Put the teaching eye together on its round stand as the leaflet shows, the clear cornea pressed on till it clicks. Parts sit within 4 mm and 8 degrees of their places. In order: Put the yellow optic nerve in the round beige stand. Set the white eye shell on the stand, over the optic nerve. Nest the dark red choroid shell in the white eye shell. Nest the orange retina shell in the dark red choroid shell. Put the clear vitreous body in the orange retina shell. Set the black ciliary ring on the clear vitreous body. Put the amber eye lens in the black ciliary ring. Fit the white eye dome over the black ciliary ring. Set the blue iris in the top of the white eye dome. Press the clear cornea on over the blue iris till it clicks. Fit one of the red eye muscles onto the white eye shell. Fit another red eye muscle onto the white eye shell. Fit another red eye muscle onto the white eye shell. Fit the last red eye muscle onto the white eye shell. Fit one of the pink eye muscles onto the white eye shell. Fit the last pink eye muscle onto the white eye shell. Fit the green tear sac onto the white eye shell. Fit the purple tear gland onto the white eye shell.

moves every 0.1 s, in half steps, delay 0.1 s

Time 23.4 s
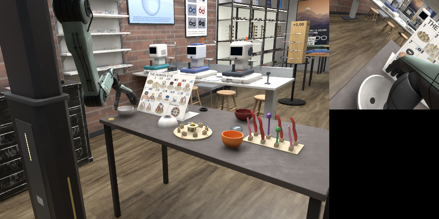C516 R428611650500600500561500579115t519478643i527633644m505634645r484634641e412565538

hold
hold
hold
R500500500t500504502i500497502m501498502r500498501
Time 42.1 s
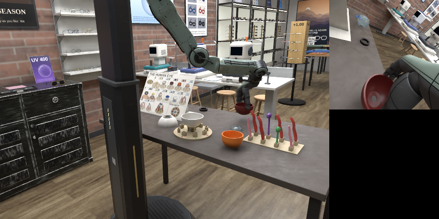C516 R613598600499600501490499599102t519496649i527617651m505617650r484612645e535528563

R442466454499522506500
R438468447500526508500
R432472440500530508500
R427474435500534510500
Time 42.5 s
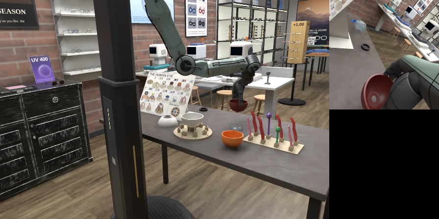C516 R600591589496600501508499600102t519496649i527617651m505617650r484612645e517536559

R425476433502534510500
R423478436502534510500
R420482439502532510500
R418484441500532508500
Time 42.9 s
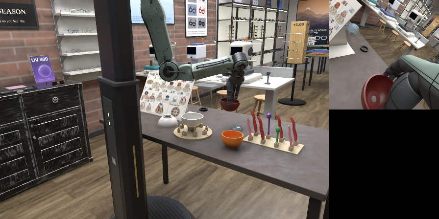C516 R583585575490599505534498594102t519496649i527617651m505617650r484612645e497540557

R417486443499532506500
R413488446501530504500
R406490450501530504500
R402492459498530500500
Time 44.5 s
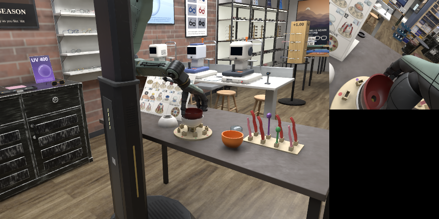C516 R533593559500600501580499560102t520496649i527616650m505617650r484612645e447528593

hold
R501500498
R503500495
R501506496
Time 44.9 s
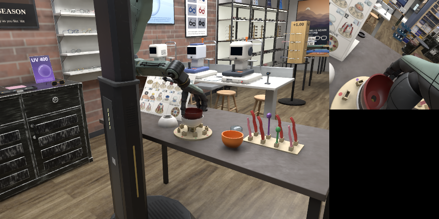C516 R533593559500600501580499560102t520496649i527616650m505617650r484612645e447528593

R500514498
R500520500
R500520500
R500510500
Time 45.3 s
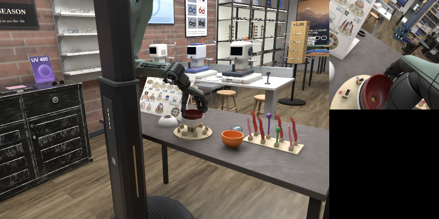C516 R533597559500600501580499560102t520496649i527616650m505617650r484612645e448528593

hold
hold
Rt500508501i499495501m500497500
Rt500499500i500499500m500499500
Ri500501500m500501500r500501500
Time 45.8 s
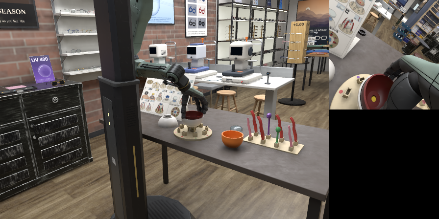C516 R533597559500600501580499560104t520494649i527617650m505617650r484612645e448528593

hold
Rt500501500i500501500m500502500r500502500
R500494500t500499500i500501500r500502500
R500474500t500496500i500501501m500505500r500506500
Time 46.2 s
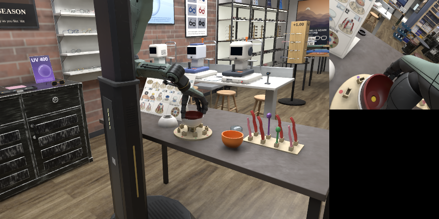C516 R533597559501600501580499560107t520493649i527618650m505619650r484614645e448528593

R503456493500502500500t500499500i500501500m500501500r500503500
R518464465500514500500t500498500i500503500m500503500r500507500
R539480431502528501500r500507500
R552498414502536501500
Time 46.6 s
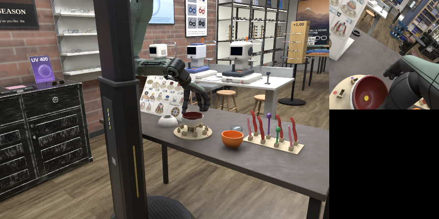C516 R537589551500600501586499551112t520490648i527619651m505623650r484622645e454531592

R557510409502538501500i500504499
R559514410500536500500
R564516413500536500500
R568520420498538500500
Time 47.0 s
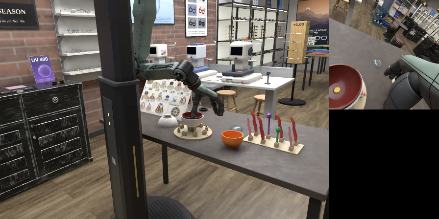C516 R550592531500600503597499525115t520489648i527623650m505623650r484624645e466537582

R573524425498538499500
R579526434498536499500
R581526444496536499500
R573526460496530499500
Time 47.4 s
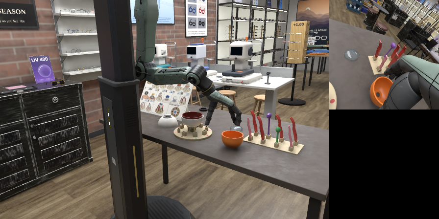C516 R568598516500600502600500496115t520489648i527623650m505623650r484624645e474540570

R556524477495520497500
R531514491495510497500
hold
hold
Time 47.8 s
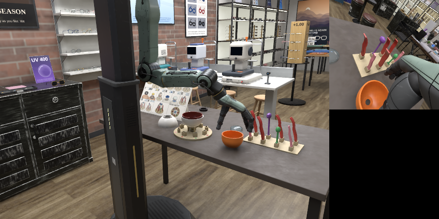C516 R575601513500600500599500486115t520489648i527623650m505623650r484624645e478541566

R499500502
hold
hold
R500514502
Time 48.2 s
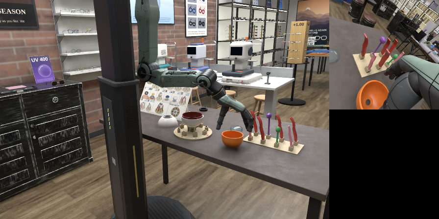C516 R575601513501600500599499487115t520489648i527623650m505623650r484624645e477541566

R501530504
R500536502
R502536500
R502524500
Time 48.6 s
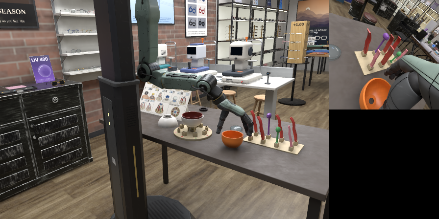C516 R575608514501600500599499487115t520489648i527623650m505623650r484624645e478541566

hold
hold
hold
R498500500t500504500i500499500m500499499r500497500
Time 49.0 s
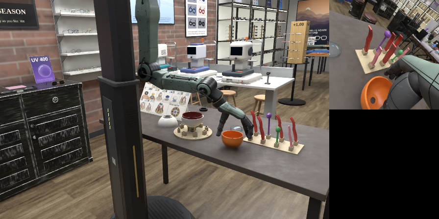C516 R576610514501600500599499487115t520489648i527623650m505623650r484624645e478541565

Rt500507500i500495500m500496499r500494500
R500502500m500495500r500494500
Rt499505500i500496500m500494500r500494500
R500500500t499507500i500495500m500494500r500494500
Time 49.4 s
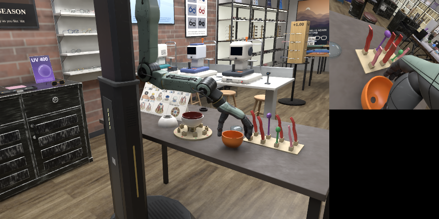C516 R575610514501600500599499487103t520496648i527618650m505619650r484618645e478541565

Rt500507500i500495500m500495500r500494500
Rt500507500i500495500m500494500r499494500
Rt500502500i501500500m500499500
Rt500508501i500497501m500498500
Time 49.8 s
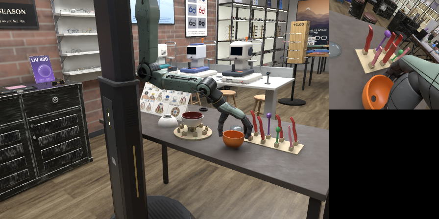C516 R575610514501600500599499487093t520501648i527614650m505613650r484610645e478541565

Rt500515501i500493501m500497500
Rt500520500i499490501m500494500
Rt500518500
Ri500489501r500499500
Ri500489501m501493500
hold
R500498500
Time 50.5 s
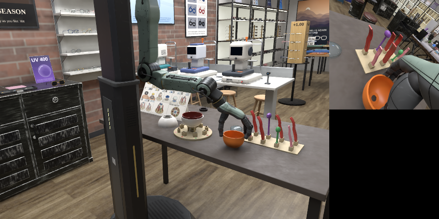C516 R575610514501600500599499487091t519504649i528614650m505614649r483609645e478541565

R500492500
R500482500
R500460500
R500442500
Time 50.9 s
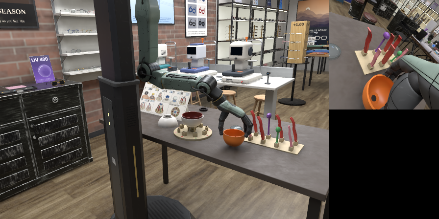C516 R576605514501600500599499487091t519504649i528613650m505614649r483608645e477541566

R500458500
R500486500
hold
hold
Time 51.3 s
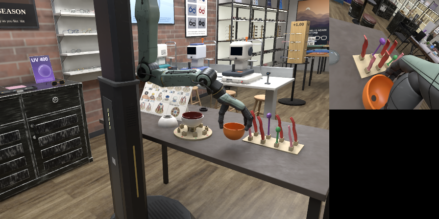C516 R576600514501600500599499487091t519504649i528613650m505614649r483608645e477541566

hold
R479484509500492500500
R459468518500480500500
R451464526500472500500
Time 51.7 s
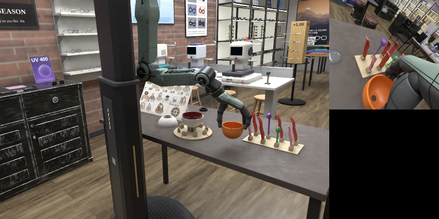C516 R571596515501600500600499494091t519504649i528613650m505614649r483608645e475540568

R448464531500468500500
R447464535500466500500t502517500i499489501
R446466539502466501500
R449470545502466501500
